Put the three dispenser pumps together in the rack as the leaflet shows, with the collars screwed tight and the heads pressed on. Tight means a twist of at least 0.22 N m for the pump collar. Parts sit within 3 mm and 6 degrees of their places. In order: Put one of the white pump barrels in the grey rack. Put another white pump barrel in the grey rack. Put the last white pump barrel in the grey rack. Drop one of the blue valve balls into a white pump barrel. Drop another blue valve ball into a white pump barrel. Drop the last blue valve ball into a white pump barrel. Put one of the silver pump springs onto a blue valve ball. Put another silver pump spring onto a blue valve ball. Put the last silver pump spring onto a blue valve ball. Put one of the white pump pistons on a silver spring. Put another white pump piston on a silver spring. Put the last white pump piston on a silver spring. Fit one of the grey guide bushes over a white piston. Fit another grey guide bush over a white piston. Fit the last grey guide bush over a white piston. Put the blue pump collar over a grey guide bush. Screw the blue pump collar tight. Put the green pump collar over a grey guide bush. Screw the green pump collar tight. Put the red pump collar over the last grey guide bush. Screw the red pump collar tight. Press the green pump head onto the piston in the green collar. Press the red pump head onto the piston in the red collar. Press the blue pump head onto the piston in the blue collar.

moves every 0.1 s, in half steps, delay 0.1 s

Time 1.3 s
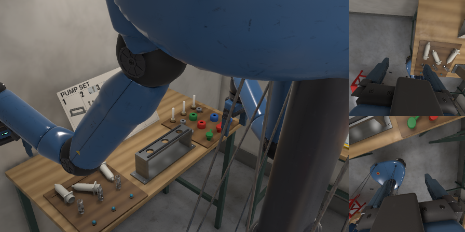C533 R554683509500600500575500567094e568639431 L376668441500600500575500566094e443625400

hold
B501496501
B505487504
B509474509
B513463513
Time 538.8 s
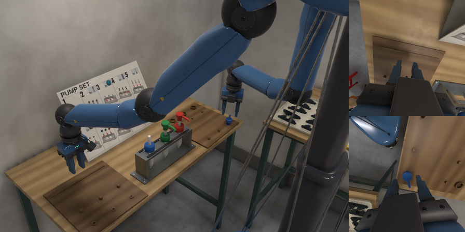C533 R564712575500600500404500527048e605640509 L411707477500600500567500575030e481620449

R502536499
R502526499
R500518500
hold
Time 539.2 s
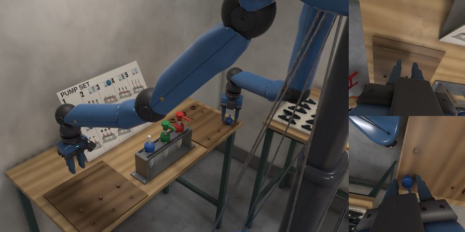C533 R564719575500600500404500527048e604640510 L411707477500600500567500575030e481620449

R500502500
hold
hold
R498498501500498500476
hold
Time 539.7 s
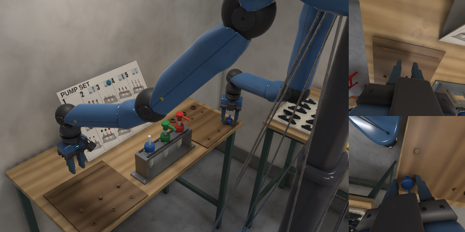C533 R564720575500600500404500527048e604640510 L411707477500600500567500575030e481620449

R498500501
hold
hold
hold
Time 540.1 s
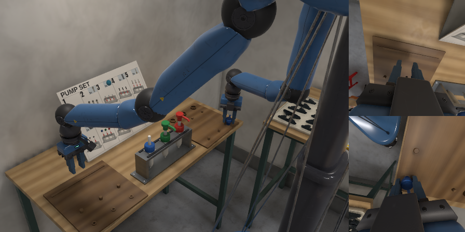C533 R564720575500600500404500527031e604640510 L411707477500600500567500575030e481620449

hold
hold
R500500500500500500490
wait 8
R500486500
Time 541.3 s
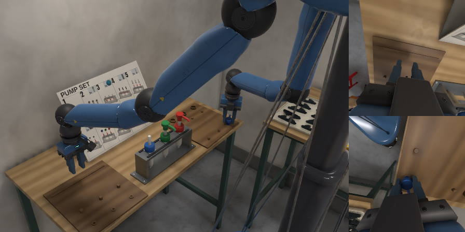C533 R564720575500600500404500527030e604640510 L411707477500600500567500575030e481620449

R500470500
R500452500
R496440498500502500500
R482436493500510500500
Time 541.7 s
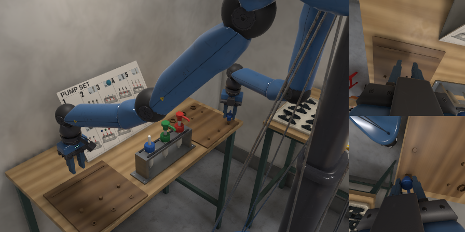C533 R563710575500600501404500527030e605640508 L411707477500600500567500575030e481620449

R465440486499518498500
R444448481499526498500
R429454478500534500500
R422460475498536501500
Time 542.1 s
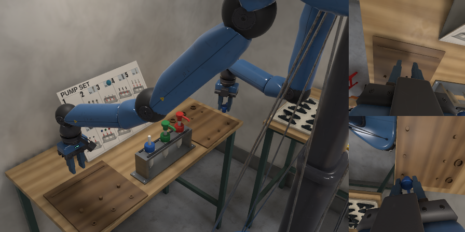C533 R552698571501600501411500545030e604640511 L411707477500600500567500575030e481620449

R422462475498536501500
R425464475498536501500
R425464475498536501500
R425464475500536500500
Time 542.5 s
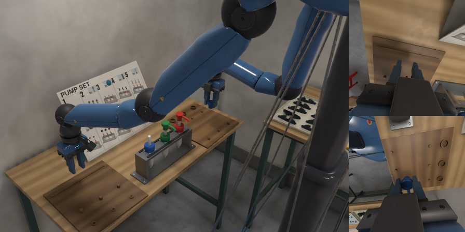C533 R535690566500600500426500568030e597639516 L411707477500600500567500575030e481620449

R424462474500536500500
R424466471498536501500
R423470469498536501500
R425472465500536500500
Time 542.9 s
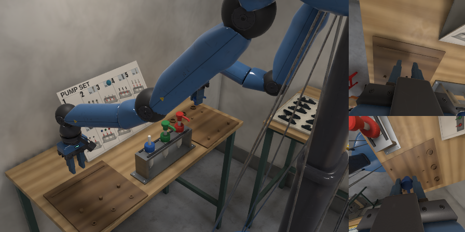C533 R518683560501600500448500585030e586637520 L411707477500600500567500575030e481620449

R425472465500536500500
R427474464498536501500
R427478461498536501500
R431482456501536502500
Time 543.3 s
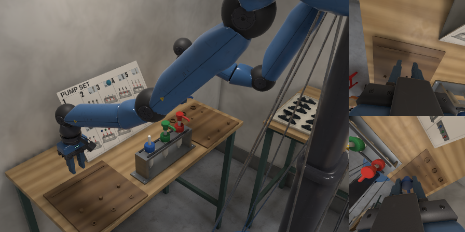C533 R502678551501600500473500596030e574634522 L411707477500600500567500575030e481620449

R435488448501536502500
R439492440498538501500
R443494435498538501500
R442498434500536500500
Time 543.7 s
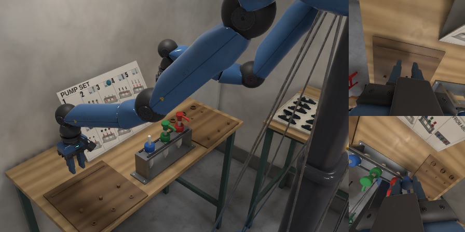C533 R488676539501600500502500600030e564630520 L411707477500600500567500575030e481620449

R440500432500536500500
R444498434498536501500
R449498433500536503500
R461500430500536500500
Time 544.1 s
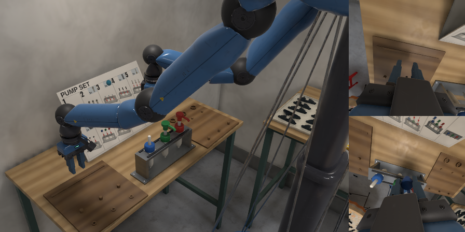C533 R475676524501600500529500596030e554625515 L411707477500600500567500575030e481620449

R473500423500536500500
R485498425498532501500
R492498431498528501500
R502498442498526501500
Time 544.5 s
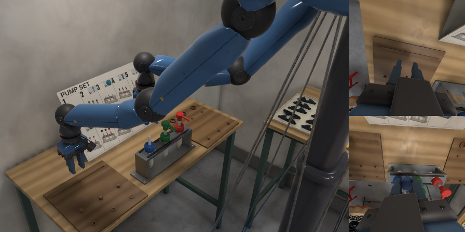C533 R471676508501600500552500586030e551623509 L411707477500600500567500575030e481620449

R511500450500524500500
R517502458500518500500
R514504465500514500500
R511506475500510500500
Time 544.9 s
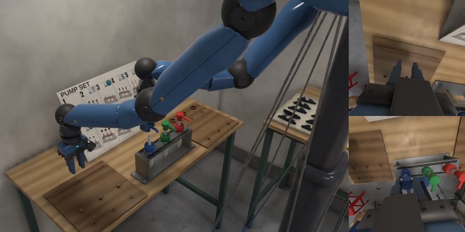C533 R474676498500600500564500577030e553624505 L411707477500600500567500575030e481620449

R508508484500506500500
R504506492
hold
hold
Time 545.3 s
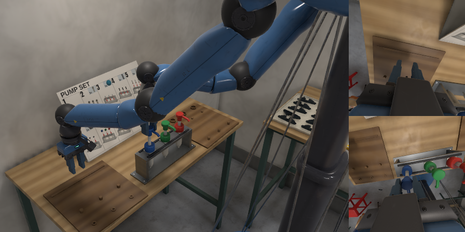C533 R475678496500600500566500575030e554625505 L411707477500600500567500575030e481620449

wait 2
R498500501
hold
R501500502
R501502502
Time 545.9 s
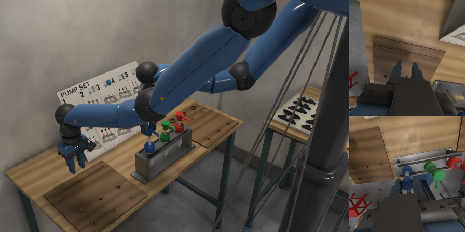C533 R475678496500600500566500575030e554625505 L411707477500600500567500575030e481620449

R500504500
R500504500
R500504500
R500506500
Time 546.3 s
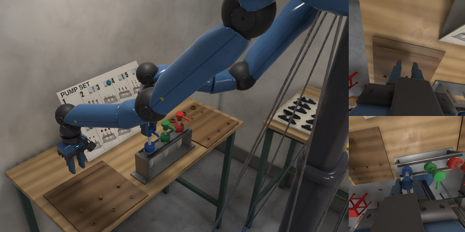C533 R475679496501600500566500575030e554625505 L411707477500600500567500575030e481620449

R502508499
R502508499
R500510500
R499510498
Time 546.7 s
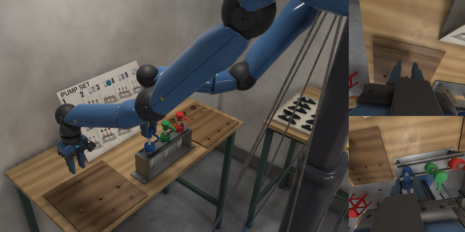C533 R475681496500600500566500575030e554625505 L411707477500600500567500575030e481620449

R502510499500502500500
R502512499
R500512500
R500500500
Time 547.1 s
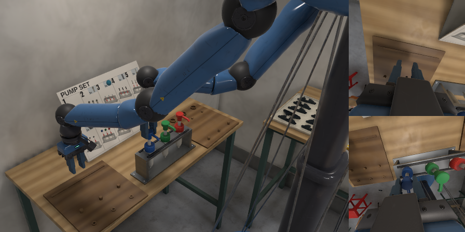C533 R474682496500600500566500575030e554624505 L411707477500600500567500575030e481620449

R500498500
hold
hold
hold
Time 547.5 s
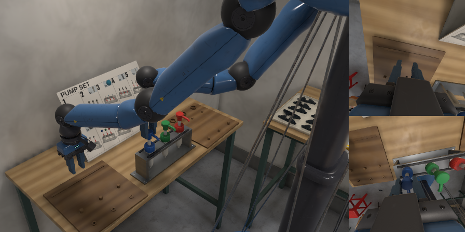C533 R474682496501600500567500575030e554624505 L411707477500600500567500575030e481620449

hold
hold
R502504499
R503510500
R503516500
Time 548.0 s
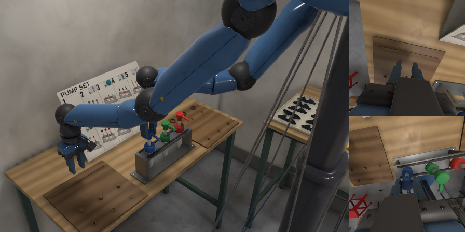C533 R475682496500600500567500575030e554625505 L411707477500600500567500575030e481620449

R503520500
R503522500
R501520502
R501522502
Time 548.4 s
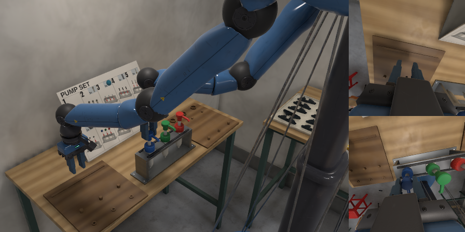C533 R474683496500600500567500575030e554624505 L411707477500600500567500575030e481620449

R503524500
R503526500
R503528500
hold
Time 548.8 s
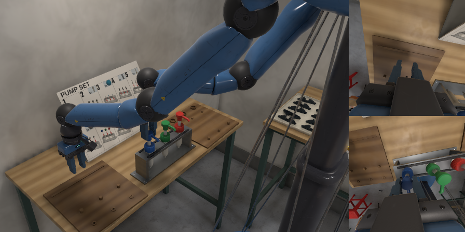C533 R474683496500600500567500575030e554624505 L412707477500600500567500575030e481620449

hold
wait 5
R500506500
R503510500
R503506500
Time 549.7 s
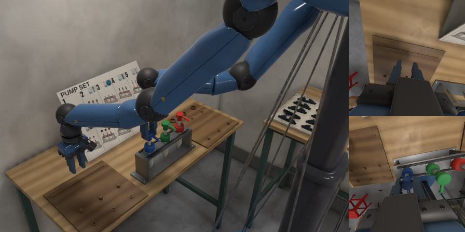C533 R474683496500600500567500575030e554625505 L411707477500600500567500575030e481621449

R503498500
R503498500
hold
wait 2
R500498500
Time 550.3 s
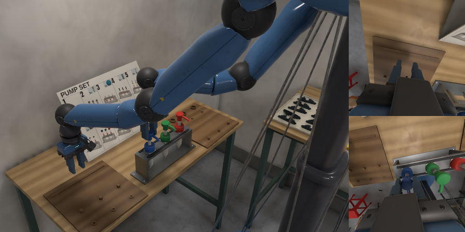C533 R475683496500600500567500575030e554625505 L411707477500600500567500575030e481620449

R500496500
hold
R502496499
hold
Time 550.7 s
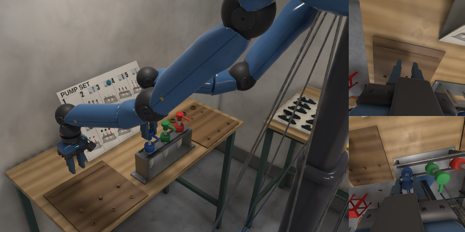C533 R475682496500600500567500575030e554625505 L411707477500600500567500575030e481620449

hold
R500500500
hold
hold
R500500500
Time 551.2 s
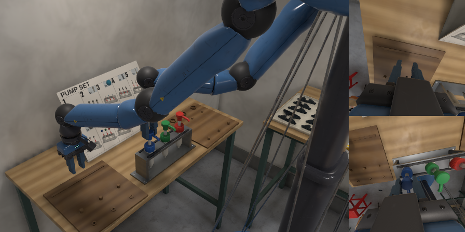C533 R475682496500600500567500575030e554625505 L411707477500600500567500575030e481620449

R500502500
R500504500
R500502500500500500518
hold
hold
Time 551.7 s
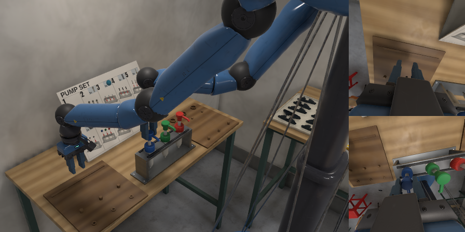C533 R475683496500600500567500575030e554625505 L411707477500600500567500575030e481620449

hold
hold
hold
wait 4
R500488500
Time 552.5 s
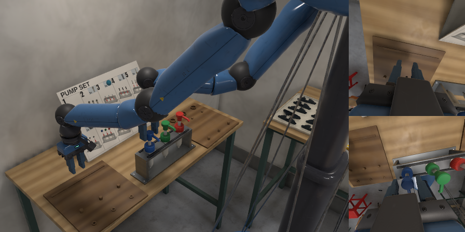C533 R475683496501600500567500575048e554625505 L411707477500600500567500575030e481620449

R500474500
R496458505
R491448511500500500522
R482450526
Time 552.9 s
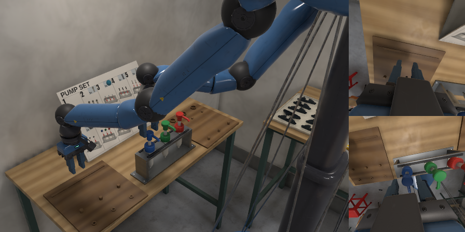C533 R474676497500600500567500575048e553624505 L411707477500600500567500575030e481620449

R474458539
R472464540
R476468535
R481474529
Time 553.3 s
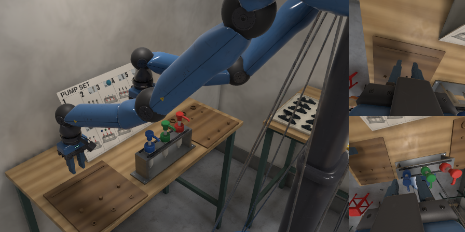C533 R468667504500600500566500575053e547620508 L411707477500600500567500575030e481620449

R485478523
R487482517
R492488513
hold
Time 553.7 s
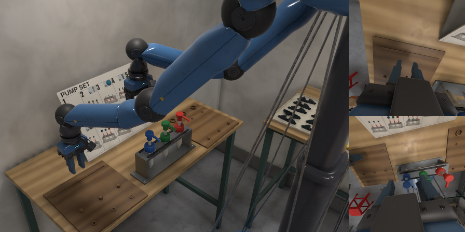C533 R465662509501600500567500575070e544617510 L411707477500600500567500575030e481620449

hold
hold
hold
hold
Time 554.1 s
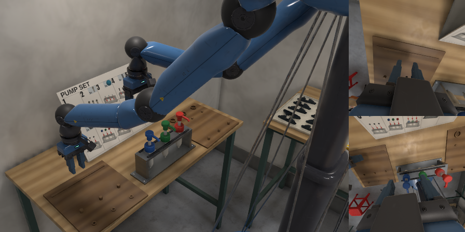C533 R465662510501600500567500575070e544617510 L411707477500600500567500575030e481620449

hold
hold
hold
hold
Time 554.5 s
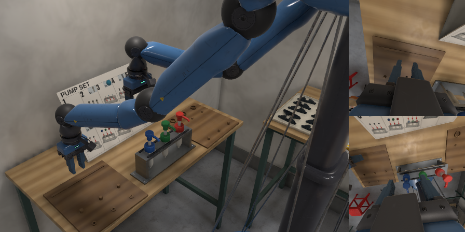C533 R465662510500600500567500575070e544617510 L411707477500600500567500575030e481620449

hold
hold
hold
hold
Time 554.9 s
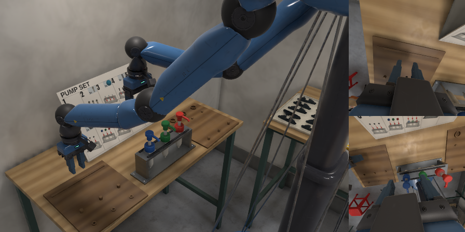C533 R465662510500600500567500575070e544617510 L411707477500600500567500575030e481620449

done
